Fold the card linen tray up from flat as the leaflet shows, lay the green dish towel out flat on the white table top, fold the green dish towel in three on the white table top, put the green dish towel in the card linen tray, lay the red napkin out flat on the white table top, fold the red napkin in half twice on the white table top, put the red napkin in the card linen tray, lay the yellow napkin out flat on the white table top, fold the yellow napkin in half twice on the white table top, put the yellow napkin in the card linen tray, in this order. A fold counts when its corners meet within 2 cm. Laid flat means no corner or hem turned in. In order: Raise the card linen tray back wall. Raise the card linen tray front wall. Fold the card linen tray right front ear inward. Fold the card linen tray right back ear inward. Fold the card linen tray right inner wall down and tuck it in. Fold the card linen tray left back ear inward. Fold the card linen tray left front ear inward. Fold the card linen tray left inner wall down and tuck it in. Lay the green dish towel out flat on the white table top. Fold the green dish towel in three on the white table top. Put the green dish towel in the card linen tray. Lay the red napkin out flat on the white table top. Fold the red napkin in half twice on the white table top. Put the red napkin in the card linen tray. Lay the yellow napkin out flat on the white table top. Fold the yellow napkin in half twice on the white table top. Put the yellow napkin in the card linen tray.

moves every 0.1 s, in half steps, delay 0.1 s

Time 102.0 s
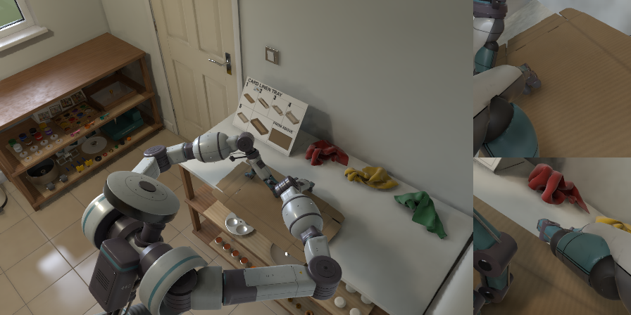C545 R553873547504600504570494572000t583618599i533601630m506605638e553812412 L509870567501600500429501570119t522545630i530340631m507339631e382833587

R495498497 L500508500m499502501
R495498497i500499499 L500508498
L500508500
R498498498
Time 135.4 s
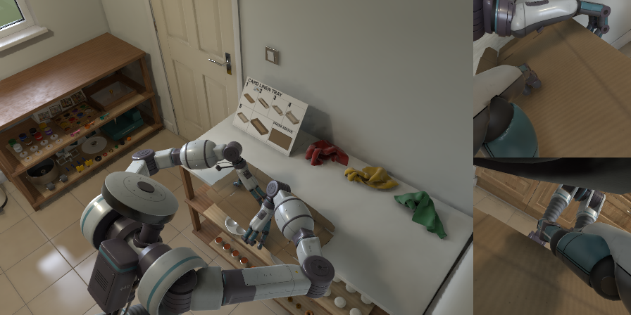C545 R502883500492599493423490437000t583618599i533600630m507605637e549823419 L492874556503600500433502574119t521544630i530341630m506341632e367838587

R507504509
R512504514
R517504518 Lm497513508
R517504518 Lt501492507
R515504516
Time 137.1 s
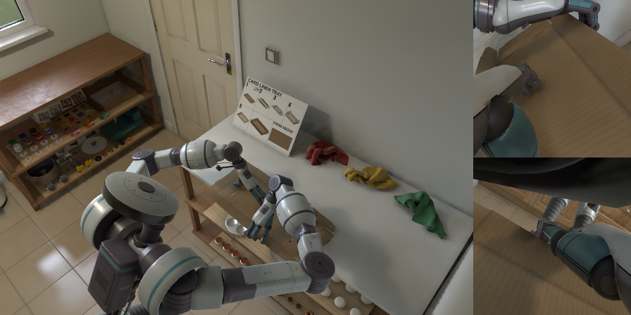C545 R505877504493600494423491437000t583618599i533600630m507605637e550820422 L493874556502600500432502574119t521544630i530341630m506340631e367838587

R510474513e504464512
R512474512i500499498e504464514
R512474514e502468514
R515476518i499498496e500476516 Lt500493505
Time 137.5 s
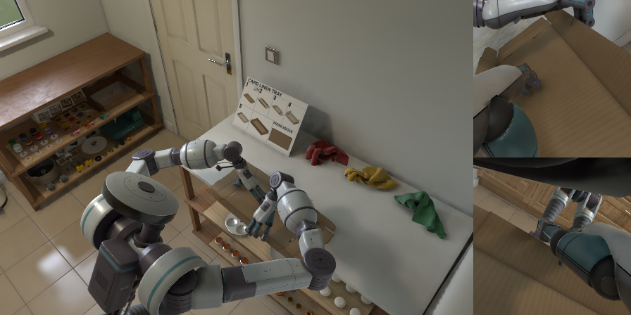C545 R507873505493600495423491437000t583618599i534601632m507605637e550815423 L493874556502600500432501574119t522544630i530341630m505340632e367838587

R517474522i499497496 Lm499511507
R517480522 Lt500494505m500511507
R517484522i499494496 Lm501511507
R517488520i499494496e497484519 Lt501495504
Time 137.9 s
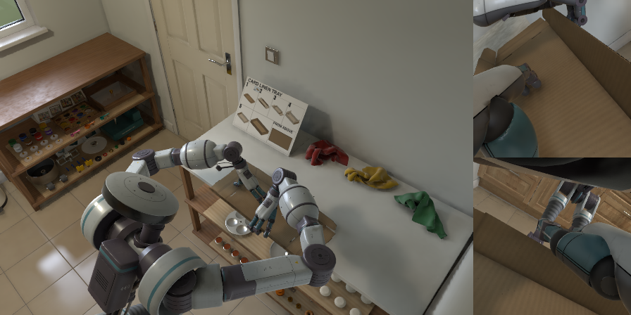C545 R509870508493600495423491437000t583618599i534604631m507605637e550812425 L493874556502600500432501573119t521543631i530341630m503340631e367838587

R519490519i499493496e499474518 L497546505502500510500m502511507
R519494519i499492496e499472518 Lt501495504
R517498520i499492496e499478518 L494546503m504510507
R517498520e496484517 Lt501496504
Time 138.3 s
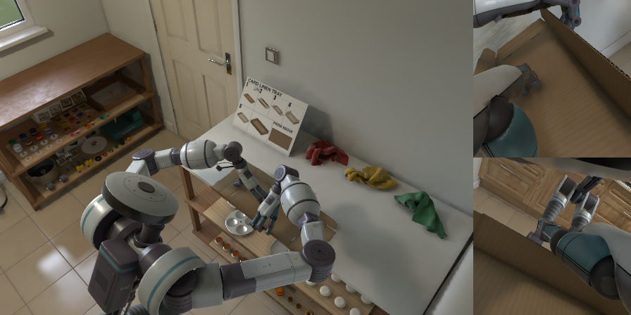C545 R512869510493600494423491437000t583618599i533603629m507605638e550808427 L493874556502600500431501572119t521543631i530341630m503340631e367838587

R517500520i499492497 Lm505510507
R517502520i499492497 Lt502496504
R517504518i499491498 Lm506510507
R517504518
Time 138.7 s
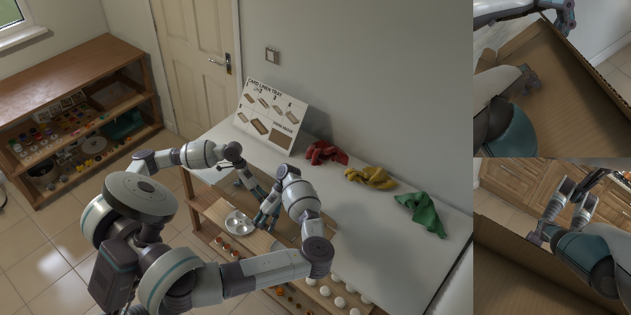C545 R514869512493600494423490437000t583618599i533602628m507606638e550807429 L493874556502600500431501572119t520544630i530341630m503340631e367837587

R517504518
R517506516 Lm506510507
R515508516 Lt503496503
Ri500491499m500498499 Lt503497503m507511507
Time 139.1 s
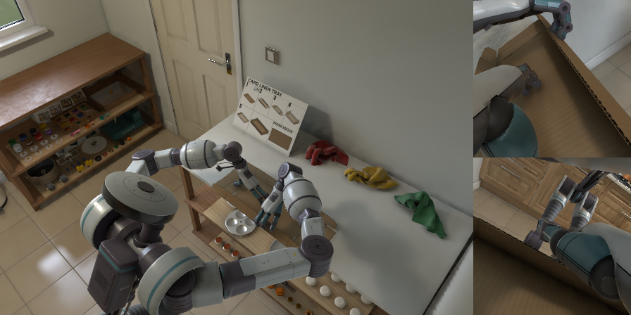C545 R516869514492599494423490437000t583618599i533602629m507607638e549807430 L493874556502600500430501572119t520544630i530341630m504340631e367838587

Rm500497499
Rm500496499 Lt503497503
Ri500491499 Lt504497503
Rm500496500 Lm507511506
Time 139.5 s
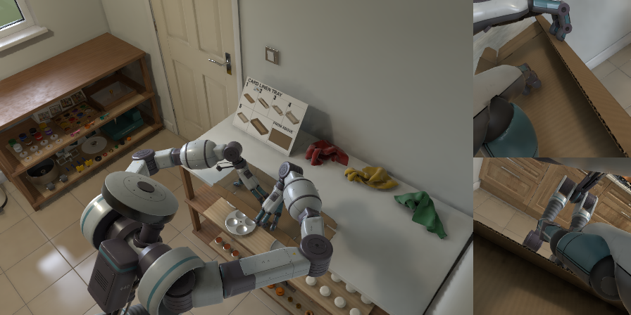C545 R517869514492599493423490437000t583618599i533601629m507607637e549807431 L493874556502600500430501572119t521544630i530341630m505340631e367838587

Rm500496500
Rm500496500
Rm499495500 Lt504497503m507511507
hold
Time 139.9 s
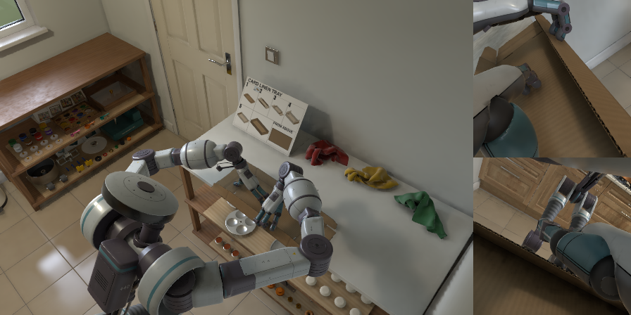C545 R517869514492599493423490437000t583618599i533600630m507606638e549807431 L493874556502600500430501572119t521544630i530341630m505340631e367837587

Rm499495499 Lm507511507
R505500505
R500496502m500495499 Lm508511508
R493494497 Lt504498502
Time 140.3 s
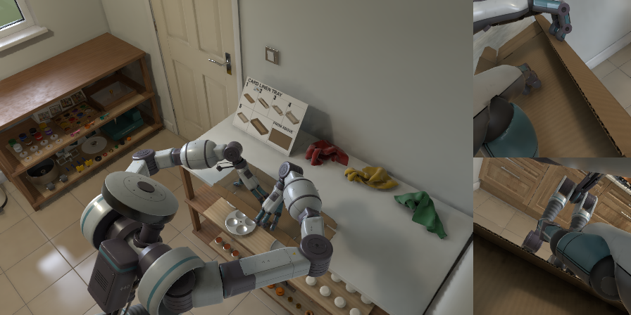C545 R516869514492599493423489437000t583618599i533599630m506605638e549807431 L493874556502600500430501571119t521544630i530341630m505340631e367837587

R489496494i499495498
R486498488i499496498m500499499e504494487
R483502484i499498499e506494485
R481504485m500503500 Lm506511508
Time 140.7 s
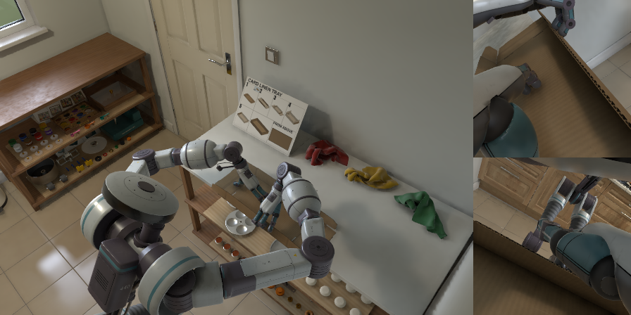C545 R514867512493599493423490437000t583618599i533596629m507601637e550807429 L493874556502600500430501571119t522544630i530341630m506340631e367837587

R480506487i501500500
R484510488i500501500m500503501 Lt503498502
R486514486i500502500
R488516488i500502500
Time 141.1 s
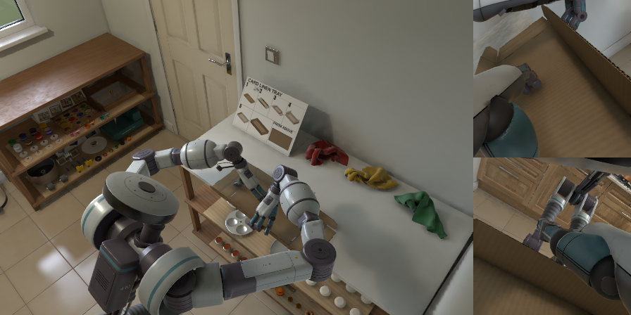C545 R509868508493600493423490437000t583618599i533596629m507604637e551807426 L493874556502600500430502571119t522544630i530341630m506339631e367838587

R489514492i500503501
R494510499
R500506502 Lt502498502m505511507
hold
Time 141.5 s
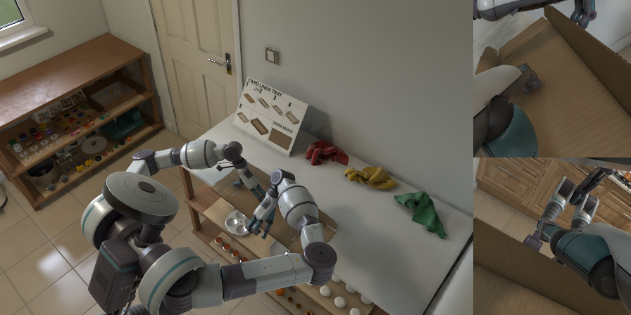C545 R507870506492599493423490437000t583618599i533600629m507605637e551808424 L493874556502600500430502571119t522544630i530341630m506339631e367838587

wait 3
R501502504
R501500504
R501500504
hold
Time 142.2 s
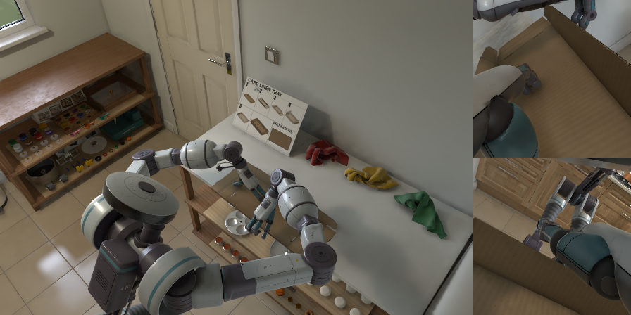C545 R507870506492599493423490437000t583618599i533600630m507605637e551808424 L493874556502600500430502571119t522545630i530341630m506340631e367838587

Lt502498502
Lm505511507
L490540502
L490532502
L492524501
L492520499m505511507
L492520499t501498502
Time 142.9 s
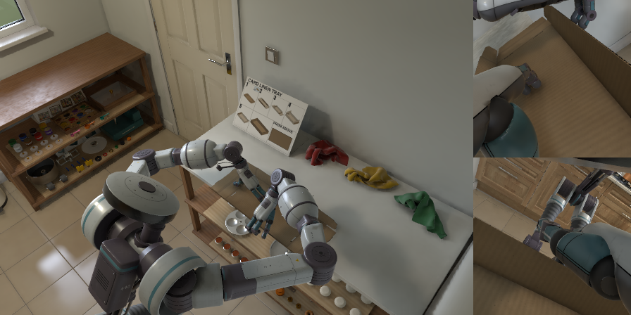C545 R507870506492599493423489437000t583618599i533600630m507605637e551808424 L493874556501600500430501572119t522544630i530341630m506339631e367838587

L492518499m504511507
L494516501
Lt501499501m504511506
hold
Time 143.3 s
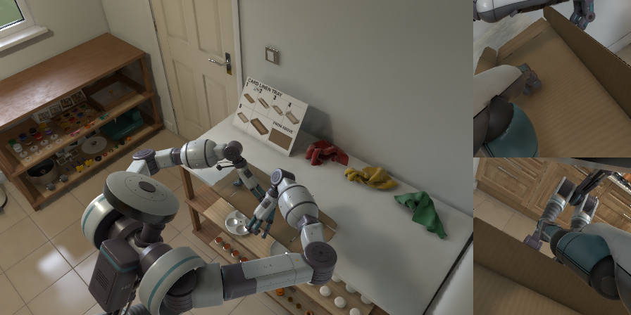C545 R507870506492599493423489437000t583618599i533600630m507605637e551808424 L493874556501600499431501572119t522544631i530341630m507340633e367838587

Lm503511505
hold
Lt501500500m503510504
Lt500500499
R503502504 L496516503m502510504
R510502511 L501516508
R515504516e498494510 L508514515
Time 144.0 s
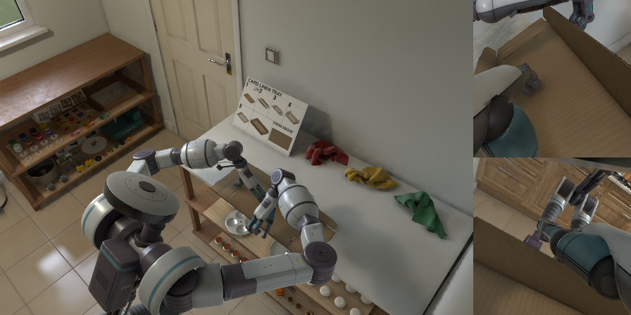C545 R507870506492599493423489437000t583618599i533600630m507605637e551808424 L493874556501600499431501572119t522544630i530341630m507340632e367838587

R519504517 L513514520t499501499m501509504
R519504517 L515514522
R521506519 L517516522
R523506521i501500500 L519516521m497506504
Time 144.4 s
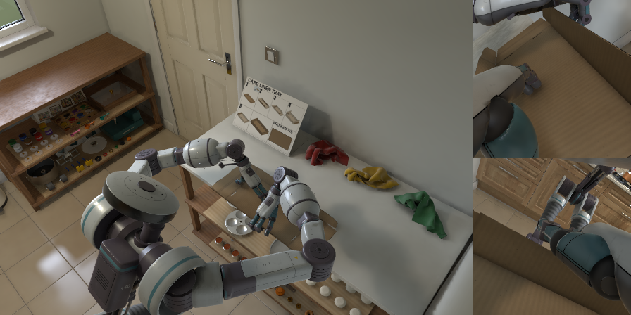C545 R511871510492599493423489437000t583618599i533601630m507605637e550808426 L496874559501600499432501573119t521544630i530341630m511343632e370837586

R526504524 L522516523
R524504527 L522516525m496504504
R524504527e493494523 L522516525m496504503
R524504525e495492521 L520516523m495504503
